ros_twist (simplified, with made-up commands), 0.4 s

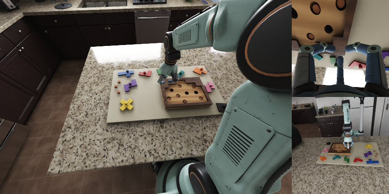R 446 33 86, 4 -2 -100, 43 90 0, 28, tips 0 -22 133, 19 11 132, -19 10 132. Base. Camera 44 202 554, 54 -6 -84, -11 -99 0

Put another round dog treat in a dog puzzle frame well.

twist: {linear: {x: 0.043, y: 0.274, z: -0.002}, angular: {x: 0.02, y: 0.02, z: 0.04}}
gripper: {position: 0.028}
thumb: {thumb_x: 0.000, thumb_y: 0.000, thumb_z: 0.000}
index: {index_x: 0.000, index_y: 0.000, index_z: 0.000}
middle: {middle_x: 0.000, middle_y: 0.000, middle_z: 0.000}
cmd_vel: {linear: {x: 0.000, y: 0.000}, angular: {z: 0.000}}
